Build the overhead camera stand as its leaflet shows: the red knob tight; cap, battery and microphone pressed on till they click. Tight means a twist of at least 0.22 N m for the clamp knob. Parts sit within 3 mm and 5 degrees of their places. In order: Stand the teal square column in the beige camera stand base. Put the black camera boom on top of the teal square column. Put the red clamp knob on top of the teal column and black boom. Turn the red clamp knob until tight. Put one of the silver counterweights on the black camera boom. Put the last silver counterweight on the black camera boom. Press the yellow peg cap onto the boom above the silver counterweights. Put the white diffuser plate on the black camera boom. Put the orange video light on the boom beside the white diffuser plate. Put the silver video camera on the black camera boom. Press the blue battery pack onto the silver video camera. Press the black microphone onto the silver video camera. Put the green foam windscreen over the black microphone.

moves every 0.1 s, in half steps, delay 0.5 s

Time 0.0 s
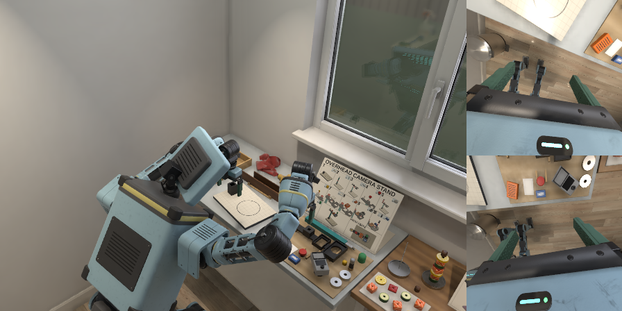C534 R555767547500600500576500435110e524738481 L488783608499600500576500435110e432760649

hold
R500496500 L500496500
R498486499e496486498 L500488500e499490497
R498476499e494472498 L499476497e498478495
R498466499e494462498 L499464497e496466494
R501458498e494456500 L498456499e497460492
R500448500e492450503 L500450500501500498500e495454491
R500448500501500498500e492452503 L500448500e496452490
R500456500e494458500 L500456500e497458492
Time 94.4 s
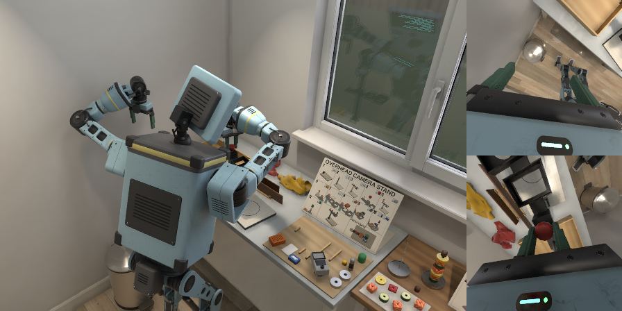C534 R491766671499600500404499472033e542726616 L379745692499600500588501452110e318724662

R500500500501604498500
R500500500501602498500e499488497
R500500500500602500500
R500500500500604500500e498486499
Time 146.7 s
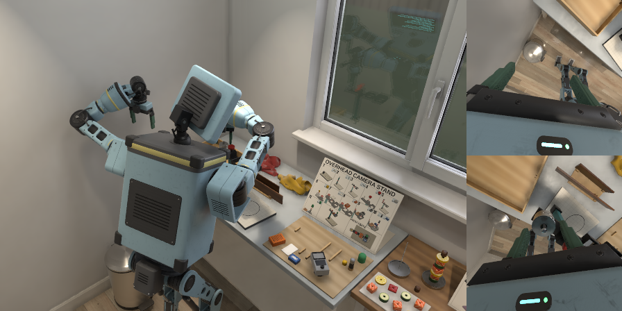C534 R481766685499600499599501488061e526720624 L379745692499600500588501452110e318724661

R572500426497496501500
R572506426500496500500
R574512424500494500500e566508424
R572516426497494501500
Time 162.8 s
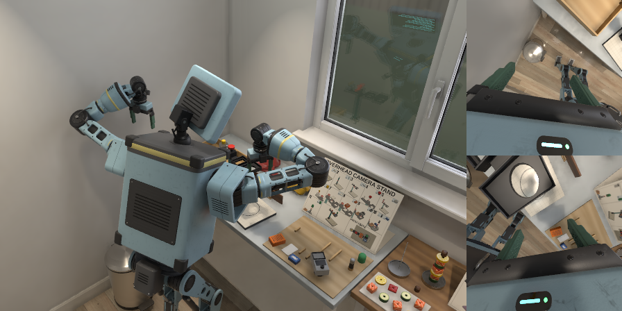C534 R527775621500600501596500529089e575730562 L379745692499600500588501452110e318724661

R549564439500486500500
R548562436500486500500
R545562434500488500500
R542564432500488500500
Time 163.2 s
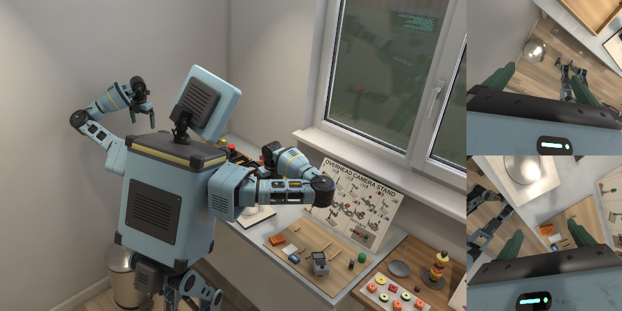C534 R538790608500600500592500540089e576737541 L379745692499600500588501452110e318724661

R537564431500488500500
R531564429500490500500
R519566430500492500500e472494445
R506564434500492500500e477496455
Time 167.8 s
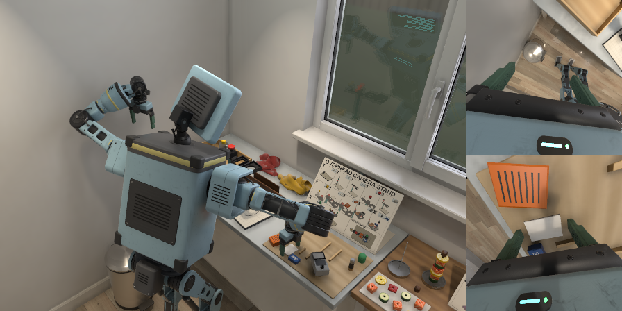C534 R558840570500600500581500559089e566740509 L379745692499600500588501452110e318724661

R500500500500500500490
hold
hold
hold
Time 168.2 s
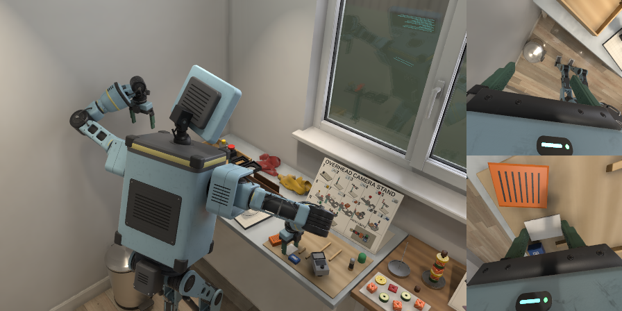C534 R558840570500600500581500559065e566740509 L379745692499600500588501452110e318724661

hold
R500484500
R502464501
R507440507
R509422516
R507414529
R502414543
R492418555500502500500
R480422561
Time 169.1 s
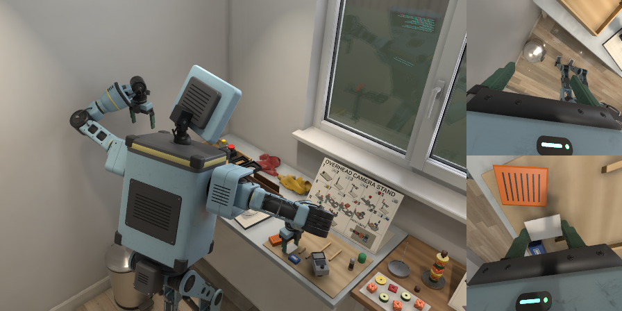C534 R558835570500600500581500559065e564737506 L379745692499600500588501452110e318724661

R470426565
R465432566
R461436568
R456438567500502500500
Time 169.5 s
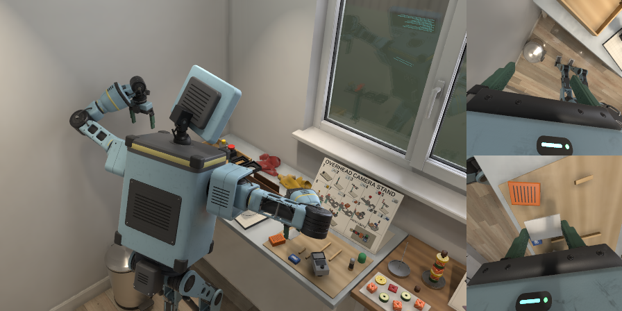C534 R559816578500600500581500559065e565736506 L379745692499600500588501452110e318724661

R453438565e526492590
R450438563
R449438560
R446438558500500500500
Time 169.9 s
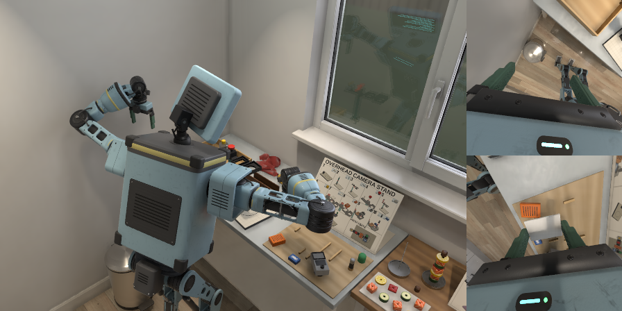C534 R552799592500600500581500558065e571738520 L379745692499600500588501452110e318724661

R444438556
R443440558500502500500
R443444563e487466600
R443448565e481462596
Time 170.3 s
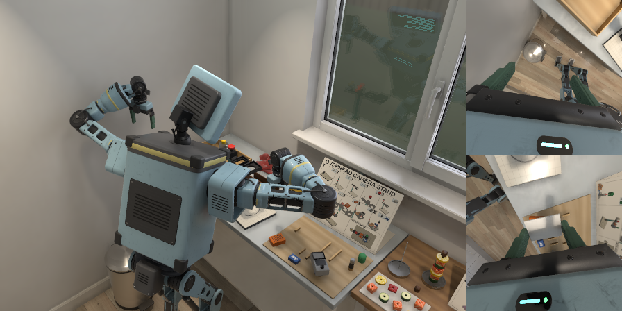C534 R541785606500600500582500558065e576736541 L379745692499600500588501452110e318724661

R443456570
R442466574
R441478579
R443490580503500499500
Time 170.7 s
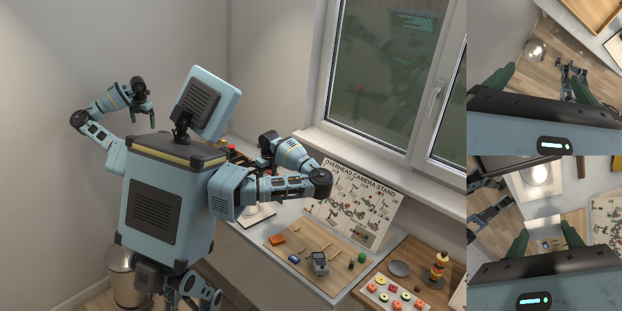C534 R529772619500600500582500557065e575730563 L379745692499600500588501452110e318724661

R446500579
R451510575e451492571
R461522561
R472528544
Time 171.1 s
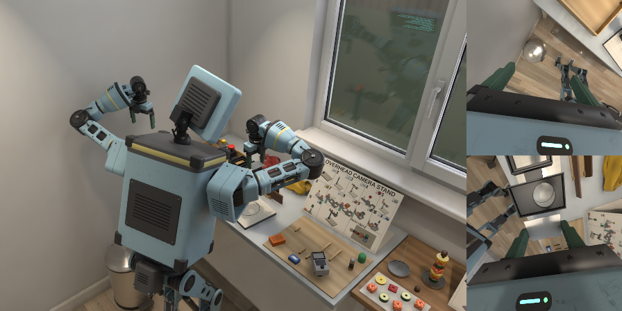C534 R516763635500600499582500557065e567724585 L379745692499600500588501452110e318724661

R485530521
R495524507
R500514500500502500500
hold
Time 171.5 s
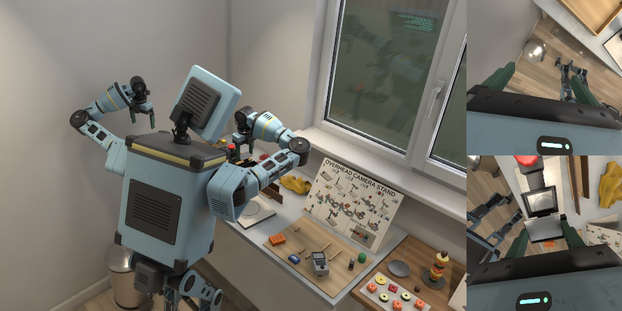C534 R506763650500600499582500557065e559723598 L379745692499600500588501452110e318724661

hold
hold
R501502498
hold
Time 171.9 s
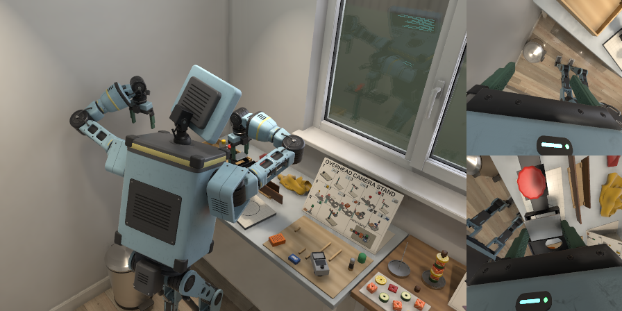C534 R502769656500600500582500557065e555726603 L379745692499600500588501452110e318724661

R500506500500502500500
R500508500
R500510500
R500510500
R500510500
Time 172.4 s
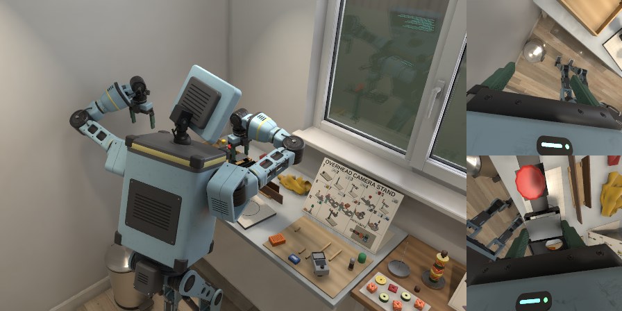C534 R502770656500600500583500556065e556726603 L379745692499600500588501452110e318724661

R500506500
R500506500
R500506500
R500506500
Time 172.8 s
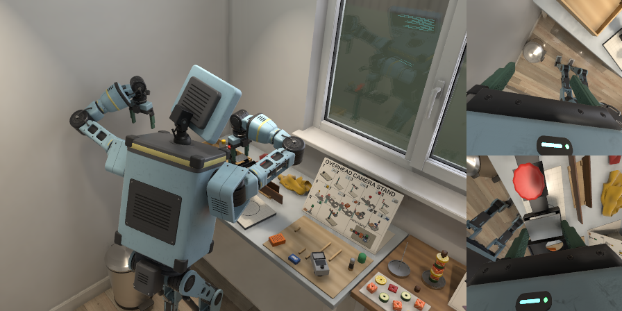C534 R502771656501600500583500555065e556727603 L379745692499600500588501452110e318724661

R500504500
R500500500
hold
hold
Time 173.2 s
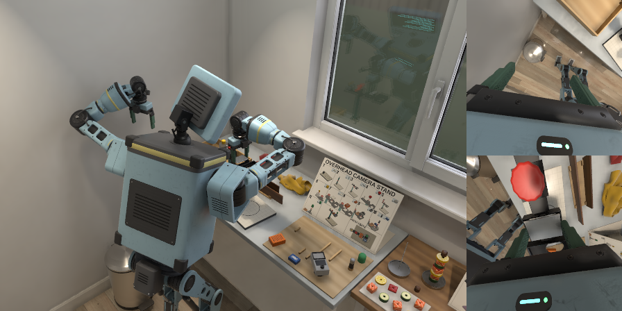C534 R502773656500600500583500555065e556728603 L379745692499600500588501452110e318724661

hold
hold
hold
R500500500500500500514
R500500500500500500511
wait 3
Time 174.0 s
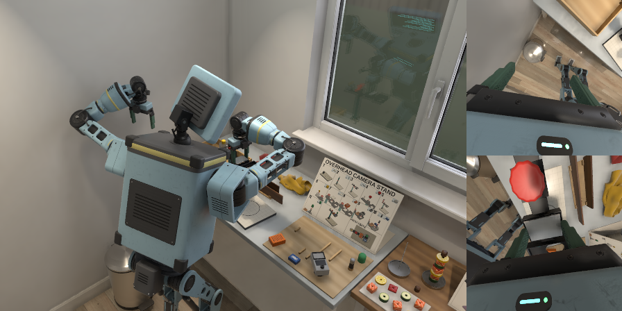C534 R502773656500600500583500555065e556728603 L379745692499600500588501452110e318724661

hold
R501484498
R505466493500498500500
R515456474500494500500
R531456448498488499500
R544466428500480500500
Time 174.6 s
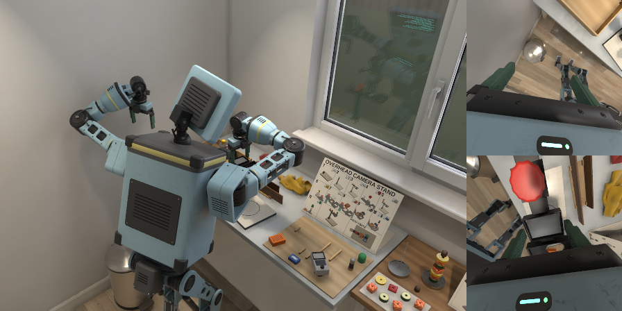C534 R502773656500600500583500555076e556728603 L379745692499600500588501452110e318724661

R553480420500472500492
R554492418497468501500
R554500421497466501500e543508413
R554510425498466499500
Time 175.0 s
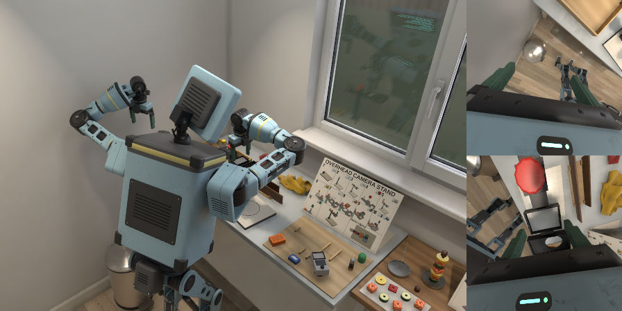C534 R504766652501600500581500558076e559725598 L379745692499600500588501452110e318724661

R552518431498464499500
R552528438497464501500
R552536446499466502500
R549546449500466500500
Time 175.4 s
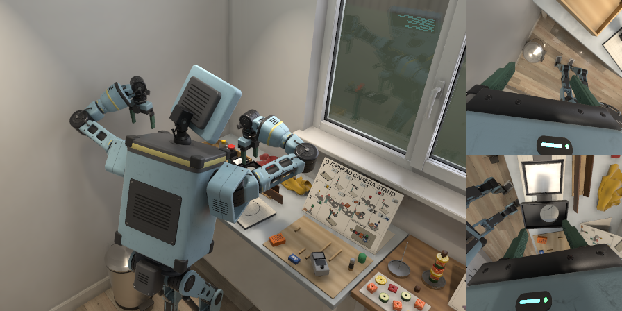C534 R515762634501600500567500574068e570726580 L379745692499600500588501452110e318724661

R547552452498466499500
R544558457498464499500
R542564461500464500500
R539570461500466500500
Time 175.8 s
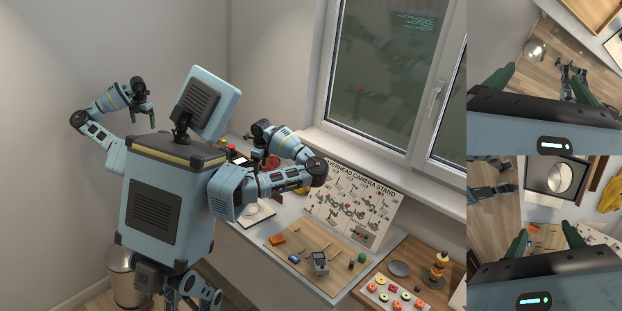C534 R527767620501600500545500590068e575731560 L379745692499600500588501452110e318724661

R536572462500466500500
R533578459498464499500
R530582455498466499500
R522582450500468500500
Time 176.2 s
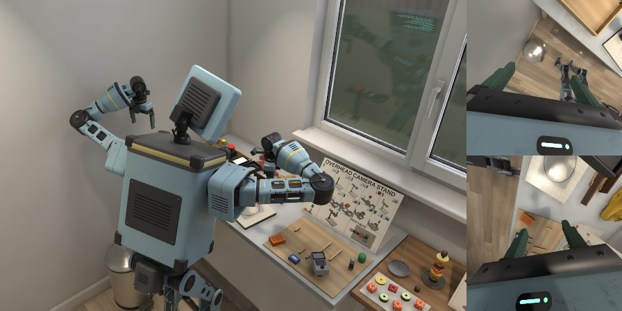C534 R537779610501600500519500598068e576737543 L379745692499600500588501452110e318724661

R511580445500470500500
R495574443500474500500
R482566444500478500500
R484558455500482500500
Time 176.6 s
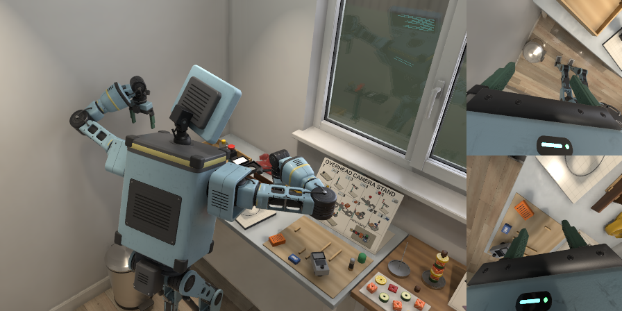C534 R545796601501600500492500600068e574741528 L379745692499600500588501452110e318724661

R493552471500488500500
R497542486500494500500
R499528494
R500514500
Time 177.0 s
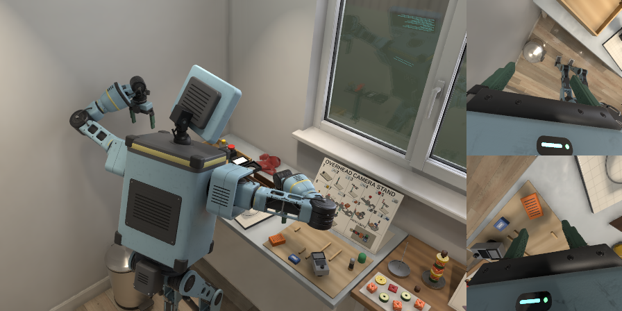C534 R546814589501600500471501596068e570741517 L379745692499600500588501452110e318724661

hold
hold
hold
R500510500
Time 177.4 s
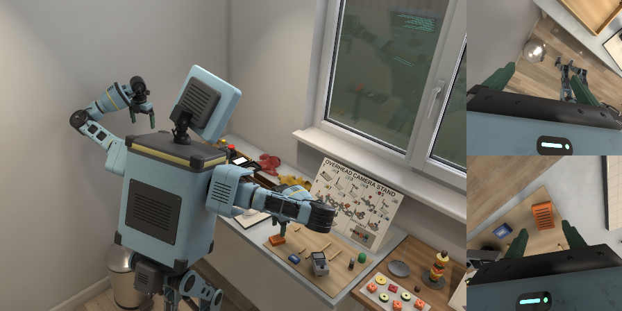C534 R544824583501600500464501593068e570742516 L379745692499600500588501452110e318724661

R498522499
R497534501502502501500
R497542501
R497540498
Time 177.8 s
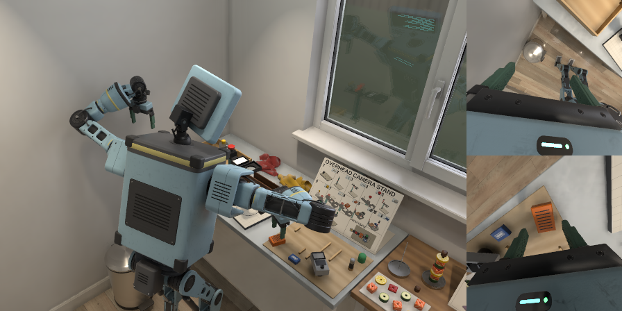C534 R545825583501600500464501593068e570742517 L379745692499600500588501452110e318724661

R498530499
R498522499
R498514499
R500506500
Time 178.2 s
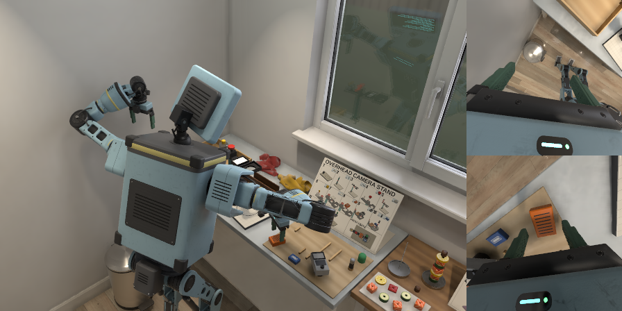C534 R544832583500600500465500594068e570744519 L379745692499600500588501452110e318724661

hold
hold
R500500500499500502460
R500500500499500502460
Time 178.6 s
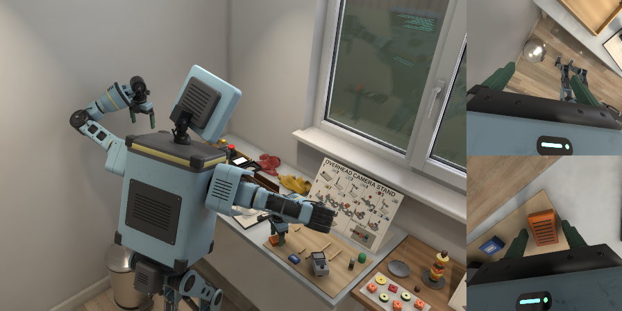C534 R544837583500600500465500594068e571747521 L379745692499600500588501452110e318724661

R500500500500500500460
R500500500500500500460
R500500500500500500490
R500500500500500500490
R500500500500500500490
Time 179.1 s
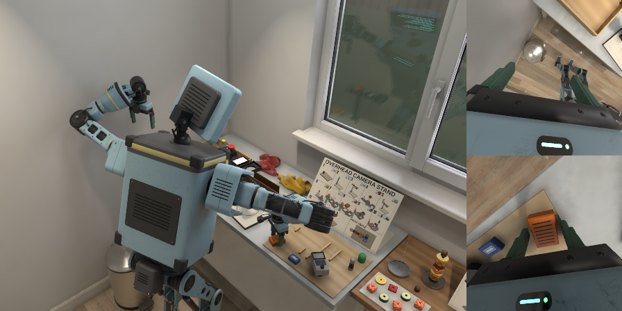C534 R544838583500600500465500594048e571747521 L379745692499600500588501452110e318724661

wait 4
R500484500
R502464504
R509444516
R516428530500498500500
R518418544
R514416551500496500500e510488524
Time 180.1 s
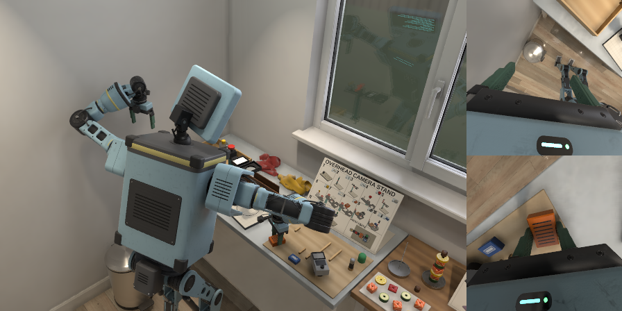C534 R544838583500600500465500594045e571747521 L379745692499600500588501452110e318724661

R502414550498496499500
R489412548498496499500
R478412543500494500500
R476410542500494500500
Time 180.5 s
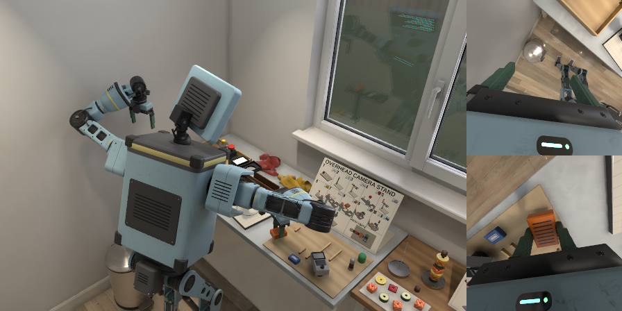C534 R546824588500600500464500593045e571743520 L379745692499600500588501452110e318724661

R473410540500494500500
R468412539500494500500e510478563
R462414537500494500500
R458416539500494500500
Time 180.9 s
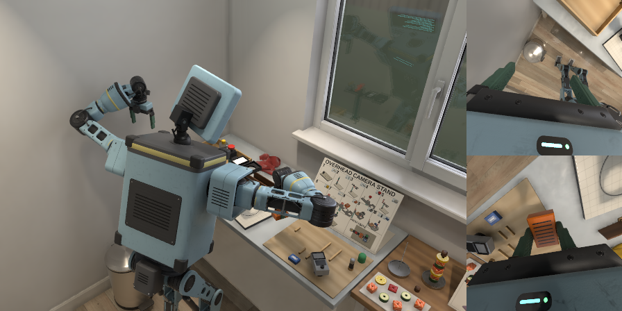C534 R545804598500600500461500592045e574741529 L379745692499600500588501452110e318724661

R453422543500494500500
R449428550500494500500
R446438558500494500500e486466602
R443448565500492500500e479464602
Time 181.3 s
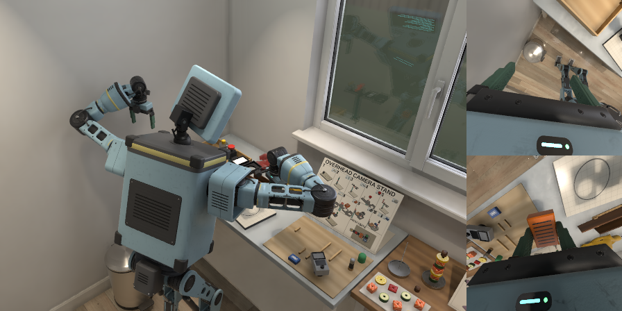C534 R540787606500600500457500590045e576738538 L379745692499600500588501452110e318724661

R440464573500492500500e471460599
R441476579500494500500e462454595
R444490583500494500500e457468592
R445498584503494499500
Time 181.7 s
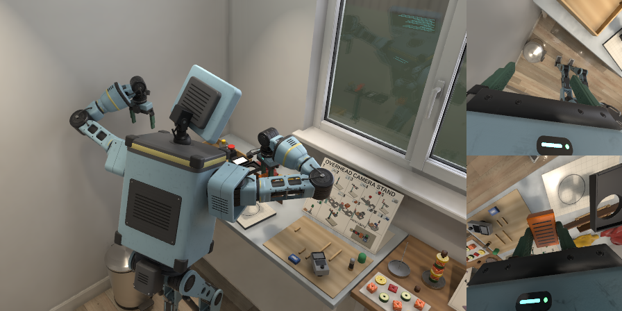C534 R528767617500600500452500588045e575730563 L379745692499600500588501452110e318724661

R446508582503496499500
R451514578502496501500
R462520566
R473526547500498500500
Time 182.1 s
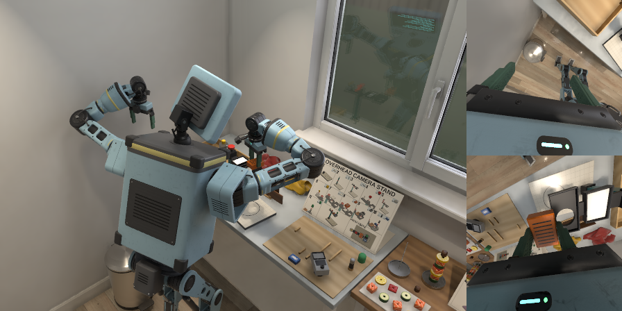C534 R515760634501600499447501585045e567722584 L379745692499600500588501452110e318724661

R486528524
R497524508
R502514501
hold
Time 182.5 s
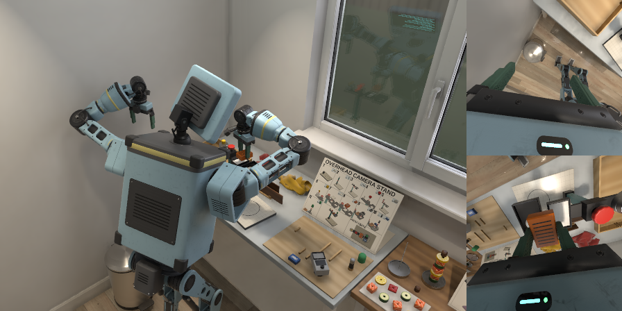C534 R504762651500600499444501583045e557722601 L379745692499600500588501452110e318723661

hold
hold
R500500500502500501500
R500502500501500503500
